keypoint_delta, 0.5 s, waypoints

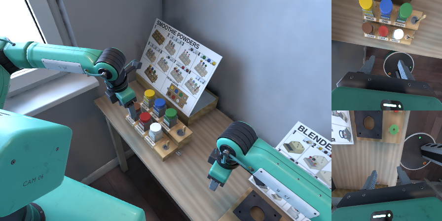R 174 623 275, 0 100 0, -58 0 -82, 59. L -129 574 512, 9 99 8, 64 0 -77, 69. Base. Camera 1624, 2 75 66, 100 -2 0

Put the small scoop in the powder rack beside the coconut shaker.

done
